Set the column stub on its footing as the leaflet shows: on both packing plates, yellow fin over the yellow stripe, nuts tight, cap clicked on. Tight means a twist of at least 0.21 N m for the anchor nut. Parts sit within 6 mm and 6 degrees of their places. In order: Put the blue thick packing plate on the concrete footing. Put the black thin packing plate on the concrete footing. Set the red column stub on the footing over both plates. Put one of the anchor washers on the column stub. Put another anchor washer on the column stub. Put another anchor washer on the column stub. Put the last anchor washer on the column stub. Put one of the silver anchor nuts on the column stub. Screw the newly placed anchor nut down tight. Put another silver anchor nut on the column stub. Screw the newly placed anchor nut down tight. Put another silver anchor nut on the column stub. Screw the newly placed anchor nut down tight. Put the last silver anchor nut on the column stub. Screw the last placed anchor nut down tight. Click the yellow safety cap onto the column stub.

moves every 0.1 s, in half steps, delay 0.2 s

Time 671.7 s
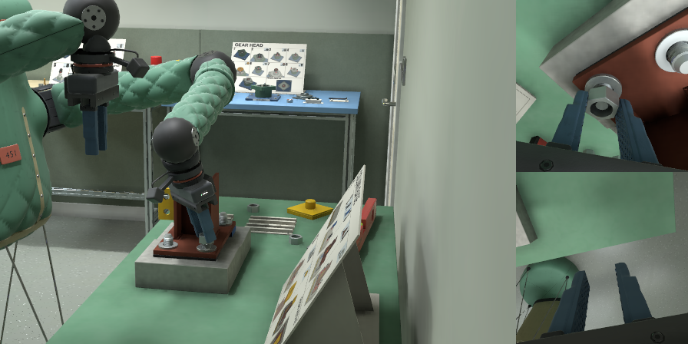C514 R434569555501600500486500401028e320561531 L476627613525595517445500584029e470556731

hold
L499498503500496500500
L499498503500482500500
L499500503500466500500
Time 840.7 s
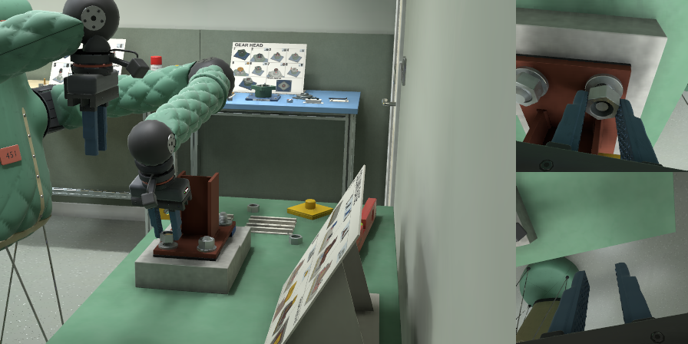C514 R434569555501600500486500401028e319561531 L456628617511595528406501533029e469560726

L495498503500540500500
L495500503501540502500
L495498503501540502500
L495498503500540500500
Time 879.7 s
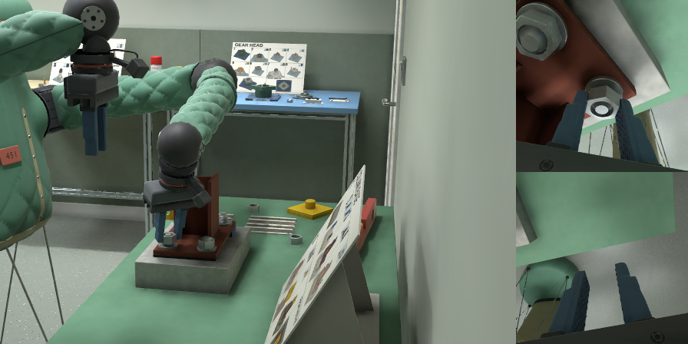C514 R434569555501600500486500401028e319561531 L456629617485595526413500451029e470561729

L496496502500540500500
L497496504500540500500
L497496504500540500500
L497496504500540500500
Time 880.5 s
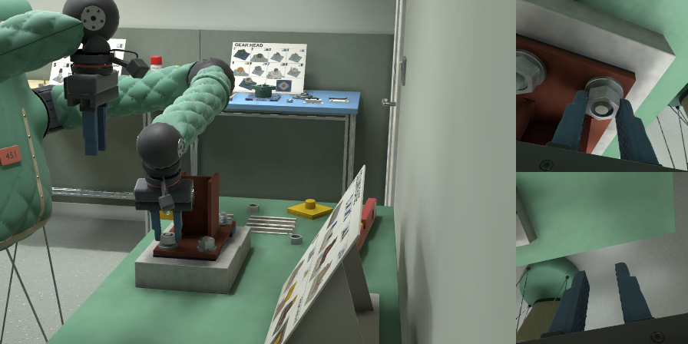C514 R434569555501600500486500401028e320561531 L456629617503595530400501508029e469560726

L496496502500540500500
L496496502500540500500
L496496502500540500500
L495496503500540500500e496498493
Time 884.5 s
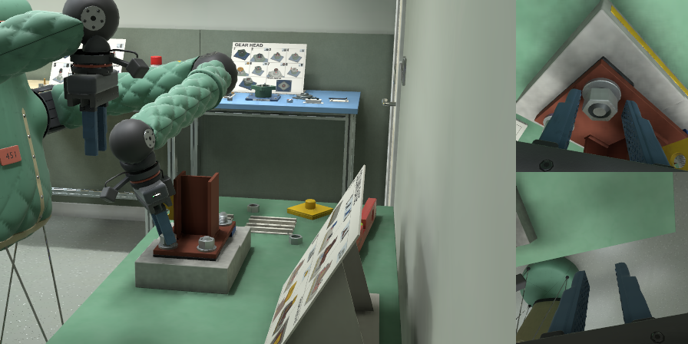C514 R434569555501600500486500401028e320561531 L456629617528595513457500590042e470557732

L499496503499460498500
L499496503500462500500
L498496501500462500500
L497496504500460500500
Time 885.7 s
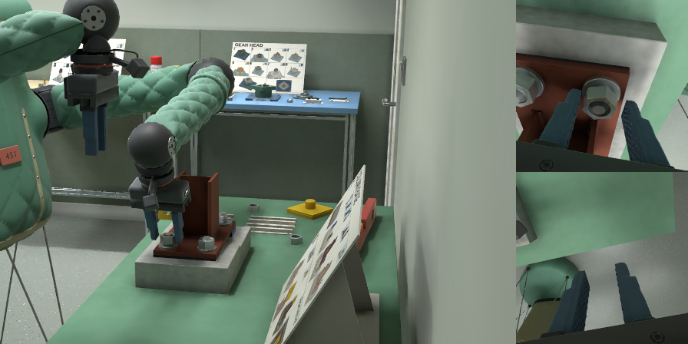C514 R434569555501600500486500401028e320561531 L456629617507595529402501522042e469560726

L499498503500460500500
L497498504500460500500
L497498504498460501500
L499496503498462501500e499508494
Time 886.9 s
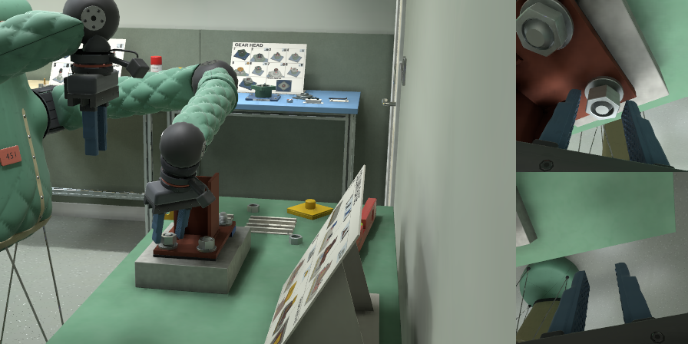C514 R434569555501600500486500401028e320561531 L456629618482595525420500440042e471562730

hold
hold
L499498503497500499496
hold
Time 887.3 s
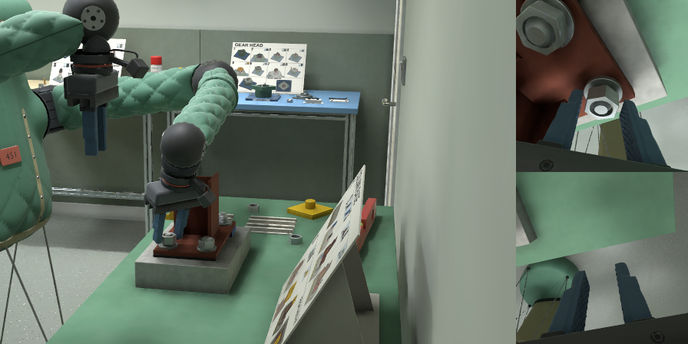C514 R434569555501600500486500401028e320561531 L456629618481595524421500439038e471562730

L497496504500500500496
hold
L499496503500500500496
hold
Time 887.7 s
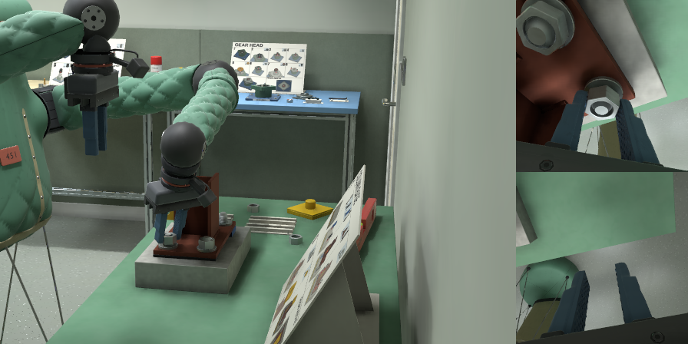C514 R434569555501600500486500401028e320561531 L456629618482595524421500439031e471562731

L498498501500500500496
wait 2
L498496501500516500500
L498496501500534500500
L498496501500540500500
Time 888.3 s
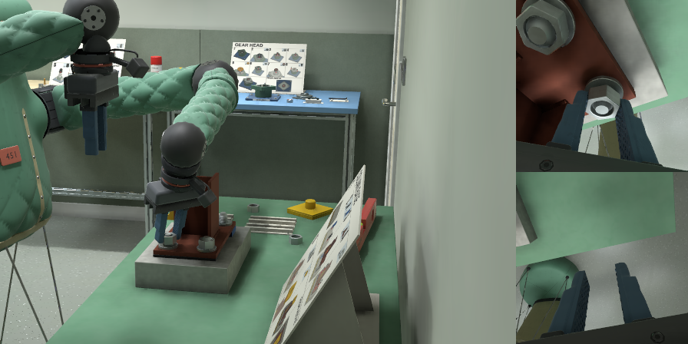C514 R434569555501600500486500401028e320561531 L456629618482595524421500439029e471562730

L498496501500540500500
L496496502500542500500
L496496502500540500500
L496496500500540500500
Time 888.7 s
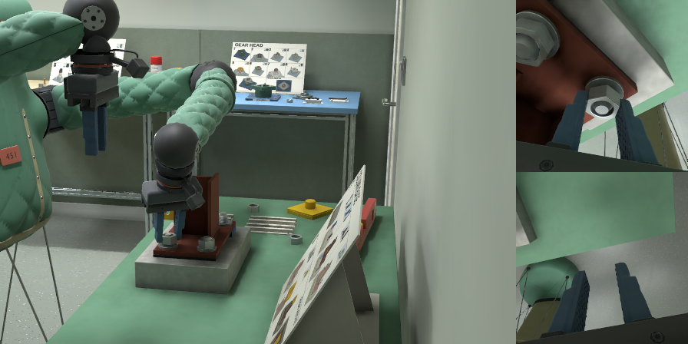C514 R434569555501600500486500401028e320561531 L456629618489595528407500462029e470562728

L496496500500542500500
L496496500498540501500
L496496500498540501500
L496496500500540500500
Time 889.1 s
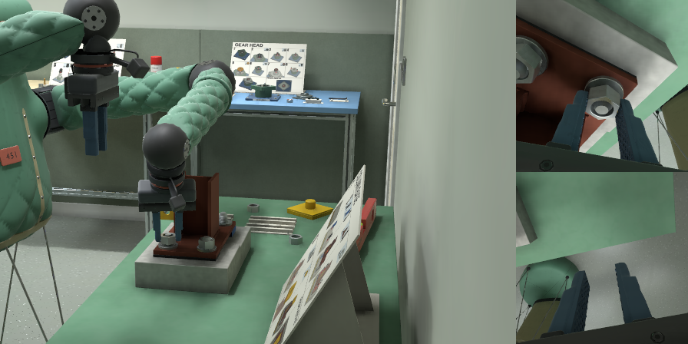C514 R434569555501600500486500401028e320561531 L456629618498595531400501491029e469561726

L496496500500542500500
L496496500500542500500
L496496500500542500500
L494496501498540501500
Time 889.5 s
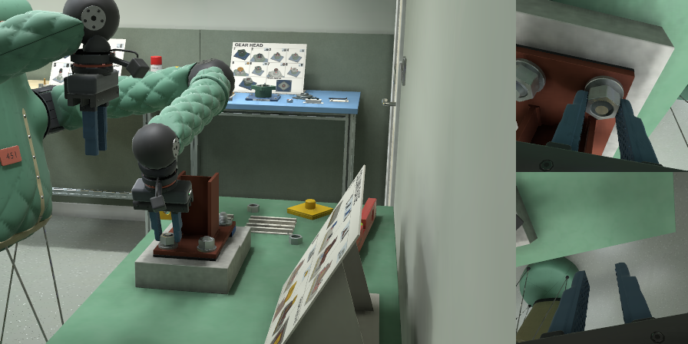C514 R434569555501600500486500401028e320561531 L457629617507595530402501521029e469560726

L493496499499540503500
L493498499501540502500
L494498501500540500500
L492498502501542502500
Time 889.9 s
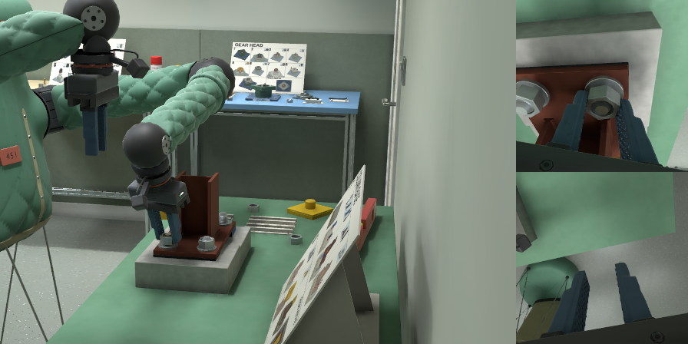C514 R434569555501600500486500401028e320561531 L457629617516595527413501549029e469560727

L492498502501542502500e500500500
L492498502499542503500
L491498500499540503500
L492498502501540502500
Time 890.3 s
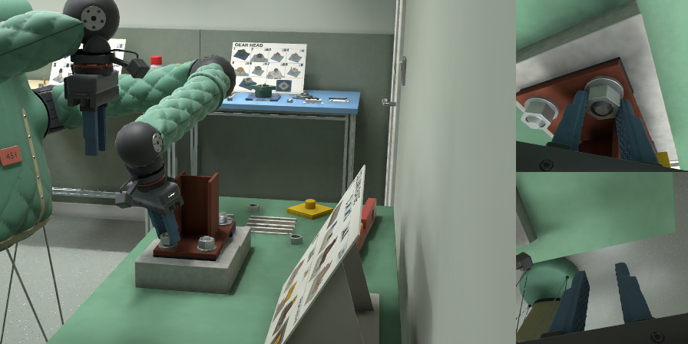C514 R434569555501600500486500401028e319561531 L457629617524595521431501572029e469558729

L492498502501542502500
L490498503501540502500
L490498503501540502500
L490498503501540502500
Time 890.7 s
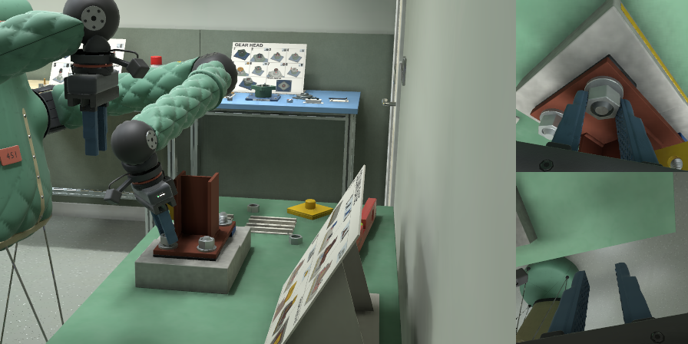C514 R434569555501600500486500401028e319561531 L457629617529595513455501590029e470557732

L490496503501538502500
L488496504501524502500
hold
L488496504501502502500
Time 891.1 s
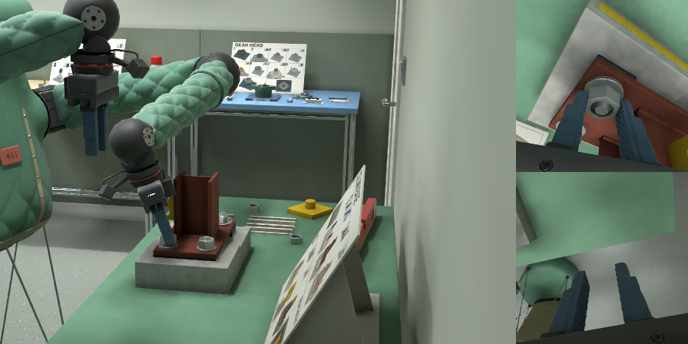C514 R434569555501600500486500401028e319561531 L457629616532595505483501599029e472557736

hold
L497496504500500500500
hold
hold
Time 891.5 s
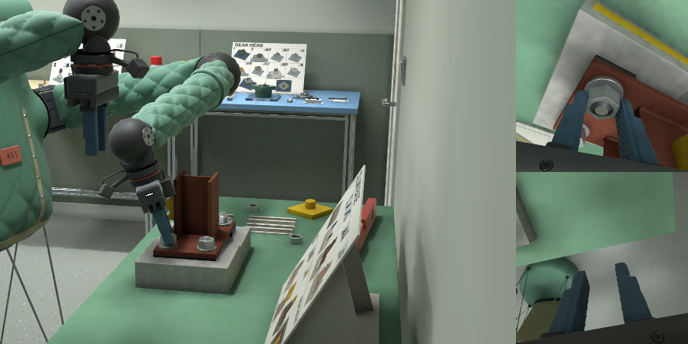C514 R434569555501600500486500401028e319561531 L457629616532595504486501599029e472557736

hold
L499498503
hold
hold
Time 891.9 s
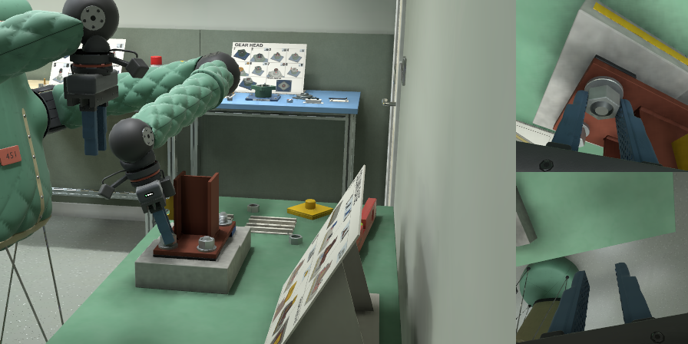C514 R434569555501600500486500401028e319561531 L457629616532595504486501599029e472557736

hold
L499498503500500500514
hold
hold
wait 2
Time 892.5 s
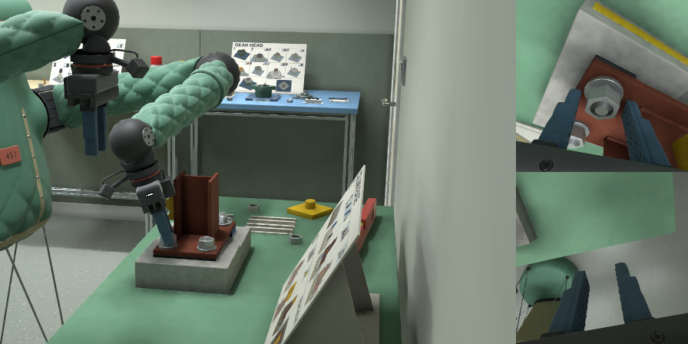C514 R434569555501600500486500401028e320561531 L457629616532595504486501599043e472557736

L496496505501490502500
L491496505499474503500
L491496505499464503500
L495496503500460500500
L496496502500460500500
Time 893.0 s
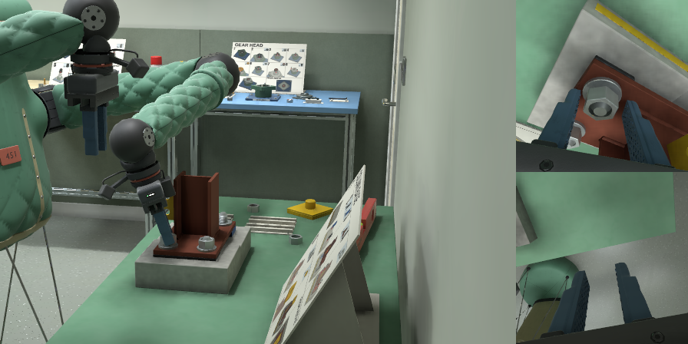C514 R434569555501600500486500401028e320561531 L456629617531595507478500597043e471558735

L498496501500460500500
L497496504500460500500
L497496504500460500500
L497498504500460500500
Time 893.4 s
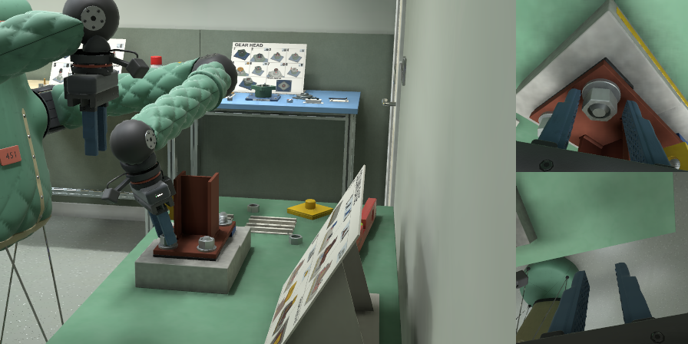C514 R434569555501600500486500401028e320561531 L456629617527595515450500587043e470558731

L499498503500462500500
L499496503499460498500
L497496504499460498500
L497496504498460501500
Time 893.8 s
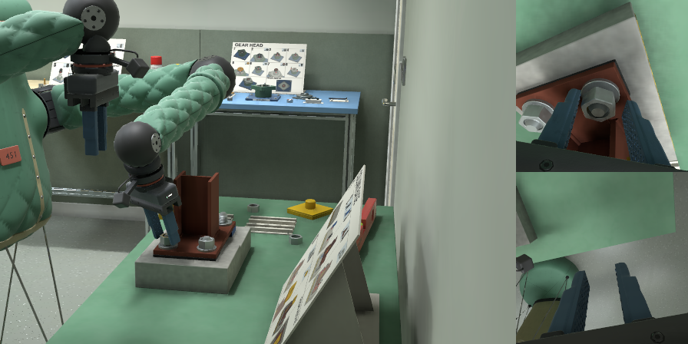C514 R434569555501600500486500401028e320561531 L456629617521595523427500568043e469559728

L498496505498460501500
L500496504500460500500
L498498501500462500500
L498498501500460500500
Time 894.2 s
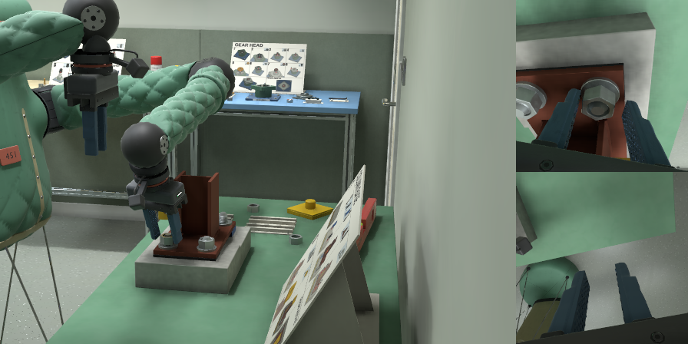C514 R434569555501600500486500401028e320561531 L456629617514595527410501543043e469560727

L498498501500460500500
L497498504500460500500
L497498504500462500500
L499496503500462500500
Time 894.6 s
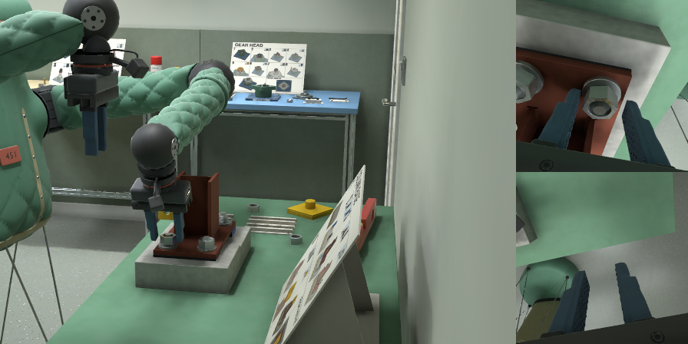C514 R434569555501600500486500401028e320561531 L456629617504595530401500511043e469562726

L498496501498460501500
L497496504498460501500
L497496504500460500500e498506492
L499496503500460500500
